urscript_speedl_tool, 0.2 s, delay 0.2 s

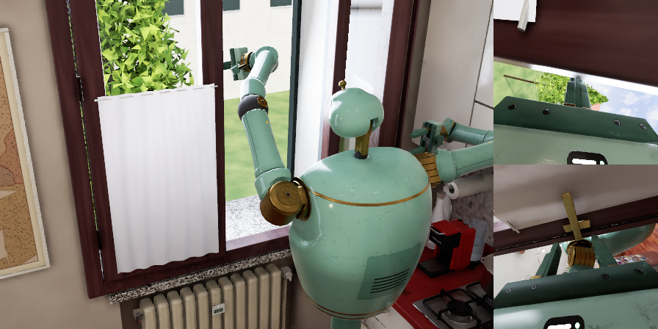R 574 802 1810, -79 -1 -62, -1 100 0, 55. L -96 588 2005, -80 27 54, -14 -95 27, 0. Camera 2423, 0 44 90, 100 0 0

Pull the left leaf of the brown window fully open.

speedl(in_tool([0.000, 0.000, 0.001, 0.00, 0.00, 0.00]), a=5) # right
rq_move(128) # right
speedl(in_tool([0.116, -0.082, -0.155, 0.48, -0.02, 0.02]), a=5) # left
rq_move(255) # left
